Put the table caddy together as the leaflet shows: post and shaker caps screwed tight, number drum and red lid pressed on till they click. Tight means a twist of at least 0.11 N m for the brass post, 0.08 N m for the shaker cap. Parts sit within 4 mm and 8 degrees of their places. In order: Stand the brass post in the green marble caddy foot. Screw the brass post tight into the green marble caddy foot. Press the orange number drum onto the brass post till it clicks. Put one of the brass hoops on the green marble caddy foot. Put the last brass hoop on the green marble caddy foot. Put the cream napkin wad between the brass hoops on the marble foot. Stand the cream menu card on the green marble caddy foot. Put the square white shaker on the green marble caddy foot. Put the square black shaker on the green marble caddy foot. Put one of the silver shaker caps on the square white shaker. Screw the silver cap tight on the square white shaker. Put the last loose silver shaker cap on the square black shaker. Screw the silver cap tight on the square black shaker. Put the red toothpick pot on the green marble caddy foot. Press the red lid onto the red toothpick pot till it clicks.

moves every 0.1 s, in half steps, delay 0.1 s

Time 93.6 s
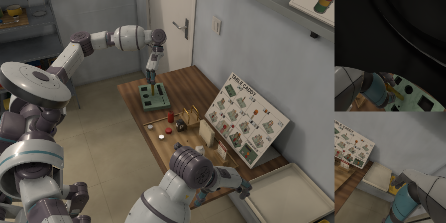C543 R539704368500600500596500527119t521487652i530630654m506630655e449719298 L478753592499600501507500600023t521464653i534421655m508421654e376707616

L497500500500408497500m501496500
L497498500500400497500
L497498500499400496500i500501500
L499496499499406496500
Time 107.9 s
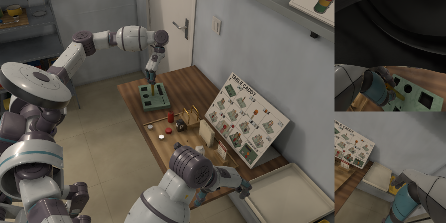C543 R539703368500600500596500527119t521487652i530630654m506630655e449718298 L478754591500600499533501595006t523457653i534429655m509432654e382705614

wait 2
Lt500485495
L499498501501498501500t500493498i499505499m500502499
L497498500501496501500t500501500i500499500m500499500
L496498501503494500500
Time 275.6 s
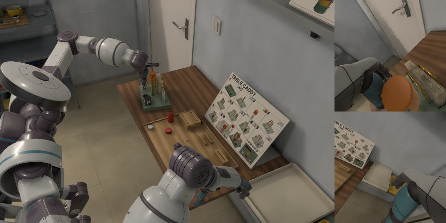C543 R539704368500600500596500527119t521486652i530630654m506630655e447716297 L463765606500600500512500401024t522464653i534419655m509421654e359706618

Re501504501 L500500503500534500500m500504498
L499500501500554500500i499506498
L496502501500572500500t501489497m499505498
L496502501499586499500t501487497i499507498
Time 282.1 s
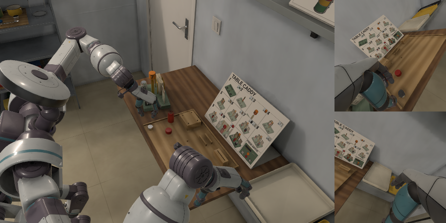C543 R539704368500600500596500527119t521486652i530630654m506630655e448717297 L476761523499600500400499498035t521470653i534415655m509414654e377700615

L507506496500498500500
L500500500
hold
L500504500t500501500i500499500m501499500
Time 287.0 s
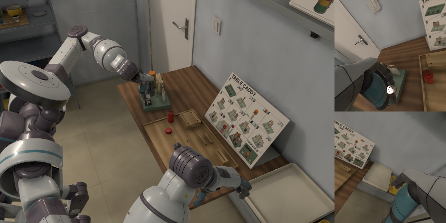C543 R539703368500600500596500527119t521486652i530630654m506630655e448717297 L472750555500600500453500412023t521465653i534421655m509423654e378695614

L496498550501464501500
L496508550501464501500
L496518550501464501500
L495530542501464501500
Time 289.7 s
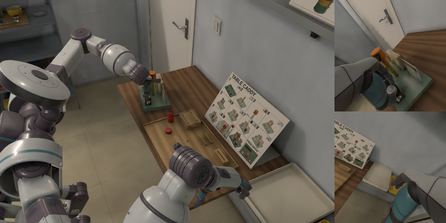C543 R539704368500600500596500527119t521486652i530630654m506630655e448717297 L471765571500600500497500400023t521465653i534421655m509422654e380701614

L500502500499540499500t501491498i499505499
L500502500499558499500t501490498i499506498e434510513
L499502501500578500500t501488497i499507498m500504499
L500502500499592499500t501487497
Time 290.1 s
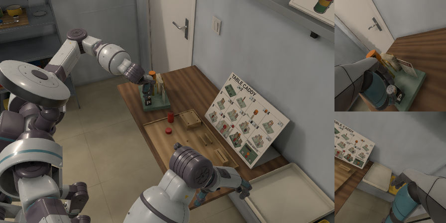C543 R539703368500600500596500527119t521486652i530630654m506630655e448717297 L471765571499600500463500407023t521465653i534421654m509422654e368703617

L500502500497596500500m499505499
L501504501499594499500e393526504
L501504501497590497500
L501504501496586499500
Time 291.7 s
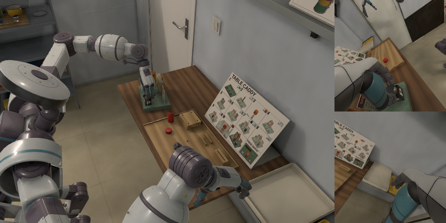C543 R539703368500600500596500527119t521486652i530630654m506630655e447716297 L471765571501600501471500596022t521464653i534421654m508422655e361707618

L501504499500592503500e599486488
L501504499500576503500
L501504499501552504500
L501504499501524504500
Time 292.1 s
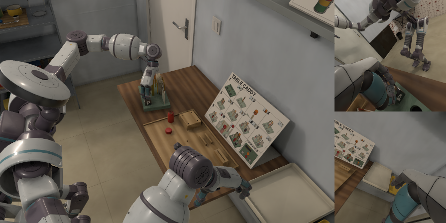C543 R539704368500600500596500527119t521486652i530630654m506630655e447716297 L472765571501600499531500595022t521464653i534421654m508422655e377706616

hold
hold
hold
L500504500t501494499i499504499m500502499
L499504501500498500500t500499500i500501500m500501500
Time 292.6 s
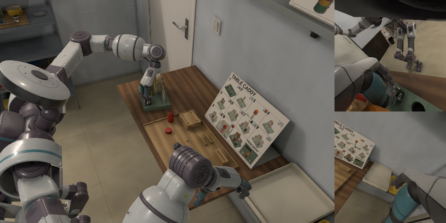C543 R539703368500600500596500527119t521486652i530630654m506630655e447716297 L472765571500600500536500593022t521464653i534421654m508422655e378706615

L497504503500494500500t500501500i500499500m500499500
L497504503500492500500
L499504501499480501500t500501500i500499500m500499500
L499502499499458501500i500498500m500499500
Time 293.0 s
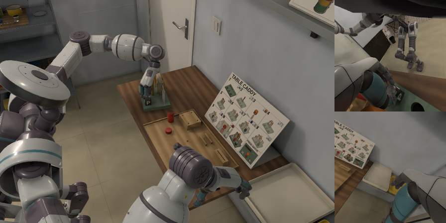C543 R539704368500600500596500527119t521486652i530630654m506630655e447716297 L471765571500600500532500595026t521466653i534419655m508421655e376706616

L499502499500434500500t500504500i500496500m500496500e432502512
L497500500501416499500m500496500
L497498500501406499500
L497498500499402499500t501500500i500499500m500497500
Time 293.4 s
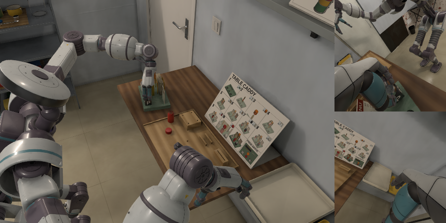C543 R539703368500600500596500527119t521486652i530630654m506630655e447716297 L471766571499600501481499598033t520470653i534416655m508417655e360708618

L497498500497406497500i500499500e407512504
Re503504503 L499498499499414496500
L500498497500420497500m501499500
L499500496500424497500
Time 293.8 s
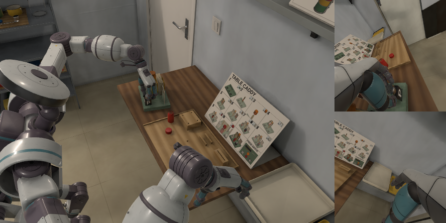C543 R539703368500600500596500527119t521486652i530630654m506630655e447717297 L471765571498600500424499565035t521469653i534415655m508415655e344709618

L499500499500428497500
L499500499500428497500
L499498499500428497500
L500498497503428497500
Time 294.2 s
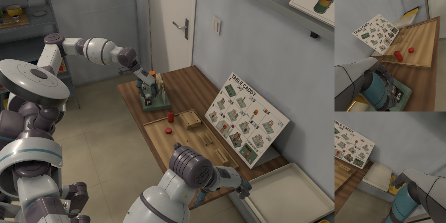C543 R539703368500600500596500527119t521486652i530630654m506630655e447717297 L471766571499600499401499516035t521469653i534415655m509414655e339711618

L500498497503428497500
Re501500499 L501500499501422499500e542484502
L503500500501418501500
L504496499503406500500
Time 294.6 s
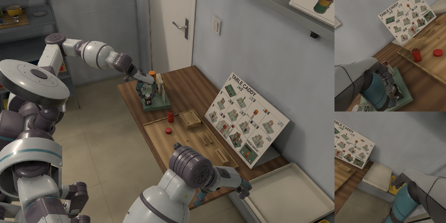C543 R539704368500600500596500527119t521486652i530630654m506630655e448717297 L470766571499600499407499464035t521469653i534415655m509414655e346709618

L504496496503400500500
L503502497503400503500e623464492
Re501502501 L503500500503400503500
L503500500506412503500
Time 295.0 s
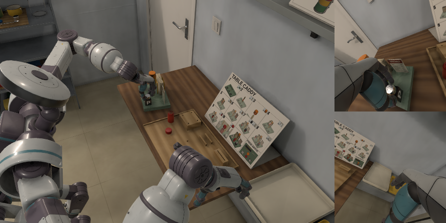C543 R539703368500600500596500527119t521486652i530630654m506630655e447716297 L471766571501600498447499415035t521469653i534415655m509414655e363704618

L501500499504430504500
L501500499503458503500e556488485
L500498500503482503500
hold
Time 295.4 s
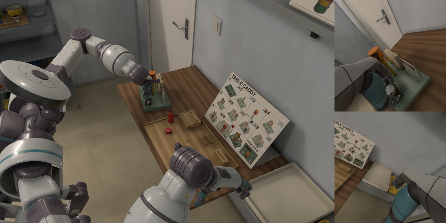C543 R540704368500600500596500527119t521486652i530630654m506630655e448717297 L471766571501600499495499400035t521469653i534415655m509414655e380701614

L500500500
hold
hold
L500500500500502500500t500498501i500503500m500504500
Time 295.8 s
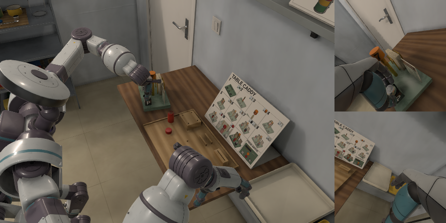C543 R539704368500600500596500527119t521486652i530630654m506630655e448717297 L471766571500600500498500400035t521469653i534415655m509414655e382700614

Lt500496501i500505500m500506500
L500500500500504500500t500495500i500505500m500506500
Lt500494500i500505500m500506500
L499500499500504500500t500499500i500505500m500501500
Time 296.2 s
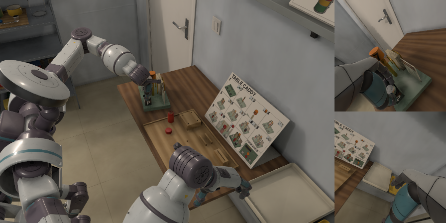C543 R539703368500600500596500527119t521486652i530630654m506630655e448717297 L471766571500600500495500400027t521466654i534419655m509419655e381700614

Lt500497499i500501500m500502499
L500500500500504500500t501491498i499503499m499505498
L500500500500506500500t501488497i499504499m499506498
L500500500500510500500i499504498
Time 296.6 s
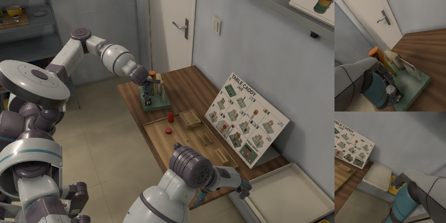C543 R539704368500600500596500527119t521486652i530630654m506630655e448717297 L471766571500600500492500400025t522466654i534421655m509420655e380700614

L500500500500518500500t501489497i499505498m500507497
L500500500499538499500m500507498
L499500501499558499500t500489498e431512513
L497500500499580499500t500488497i499506499
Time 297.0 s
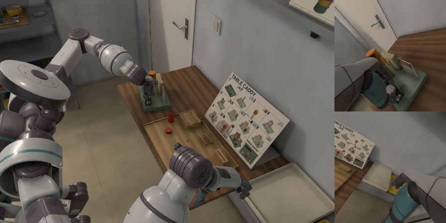C543 R539704368500600500596500527119t521486652i530630654m506630655e448717297 L471766571499600500472500404024t522465653i534421654m509421655e372702616

L497500500499596499500t500486496m500507497
L497500500499600499500t500485496i499507498m500508497e377530508
L499500501497594497500
L499500501497588497500
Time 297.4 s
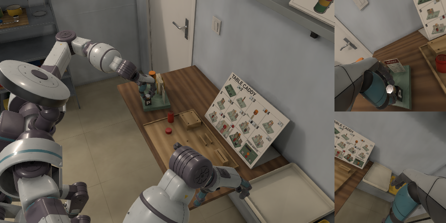C543 R539703368500600500596500527119t521486652i530630654m506630655e448717297 L471766571498600501417499444023t522465653i534421654m509421655e350708618

L499500501497580497500
L500500503496576499500
L500500503496574499500
L501500501496572499500
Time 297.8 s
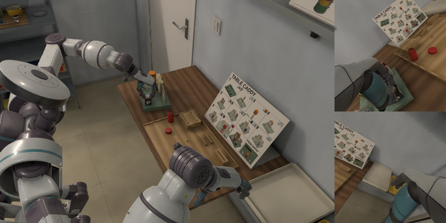C543 R539704368500600500596500527119t521486652i530630654m506630655e448717297 L471766571499600501400499500023t522465653i534421654m509421655e340711618

L501500501497572500500
Re499500499 L501500501497572500500e518490501
L501500501497572500500
L501500501497572500500
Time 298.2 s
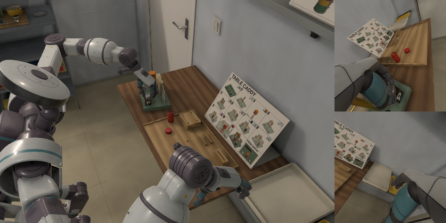C543 R539703368500600500596500527119t521486652i530630654m506630655e447716297 L471766571500600501414500551023t522465653i534421654m509421655e342710618

L503500500497576503500
L503500500497584503500e576486502
L503500500499592501500
L501500499500600503500e603482495
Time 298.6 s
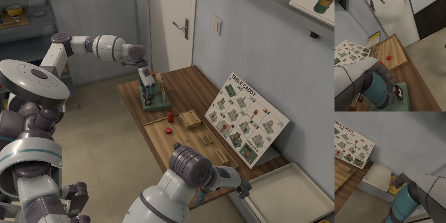C543 R539703368500600500596500527119t521486652i530630654m506630655e447716297 L471766571501600500457500590023t522465653i534421654m509421655e356708618

L501500499500604503500
L504500499500592503500e600484486
L503500497501572504500
L500498497501542504500t499485496
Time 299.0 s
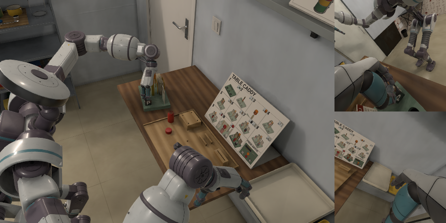C543 R539704368500600500596500527119t521486652i530630654m506630655e448717297 L471766571501600499525500597023t522465653i534421654m509421655e375705616

hold
L500500500t498487497i499506499m500507497
Lt499490498i499505499m500506498
L500500500t499492498i499504499m500505498
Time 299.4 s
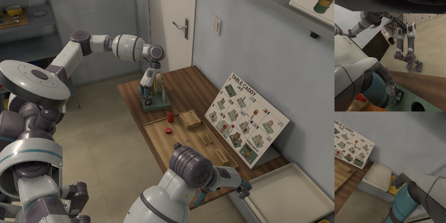C543 R539703368500600500596500527119t521486652i530630654m506630655e448717297 L471766571500600500537500593024t521465653i534421655m509420655e378705615

Lt500496499i500501499m500502499
L499500501500496500500t501499500i500499500m499500500
L499500501500494500500t501500500m500499500
L499500501500490500500i500499500m500499500
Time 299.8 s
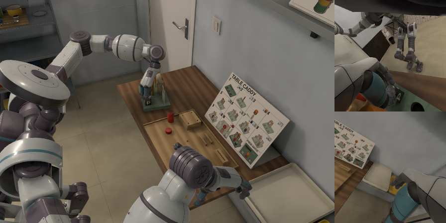C543 R539704368500600500596500527119t521486652i530630654m506630655e448717297 L471766571500600500534500594027t521466654i534420655m509419655e377705615

L500500500500472500500t500501500i500499500
L499500499500450500500t500502500i500497500m500497500e448502510
L497500500500426500500t500505500i500495500m500495500
L496498501501408499500t500503500
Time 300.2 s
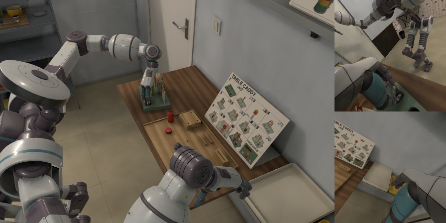C543 R539704368500600500596500527119t521486652i530630654m506630655e448717297 L471766571499600501500499600032t521469654i534417655m509416655e368706617

L496498501500404497500e397514511
L497498500499404496500m500500499
L500498500499410496500
L499500499500418497500
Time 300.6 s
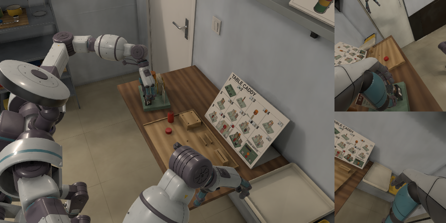C543 R539703368500600500596500527119t521486652i530630654m506630655e448717297 L471766571498600500435499576036t521470654i534414655m509414654e348709618

L500502497500422497500t500499500
L500500497500426497500
L499498499500428497500
L499498499501428496500
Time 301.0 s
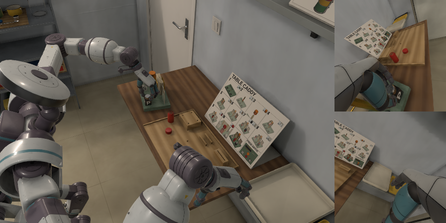C543 R539703368500600500596500527119t521486652i530630654m506630655e448717297 L471766571498600500405499531035t521470654i534414655m509414654e340711618

Re499500499 L500500500503428497500e494494500
L501500499501428499500
L501498499501426499500
L500500500503422500500
